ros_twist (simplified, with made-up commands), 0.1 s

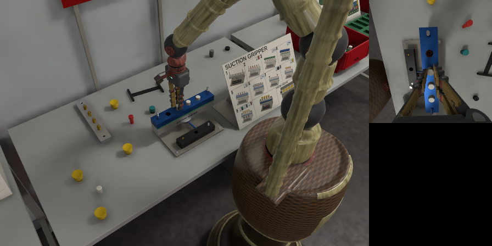R 484 108 153, 0 -1 -100, 99 -13 1, 18. Base. Camera -210 732 1018, 50 -47 -72, -69 -72 -1

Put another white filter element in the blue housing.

twist: {linear: {x: 0.000, y: 0.000, z: -0.016}, angular: {x: 0.00, y: 0.00, z: 0.00}}
gripper: {position: 0.013}
cmd_vel: {linear: {x: 0.000, y: 0.000}, angular: {z: 0.00}}
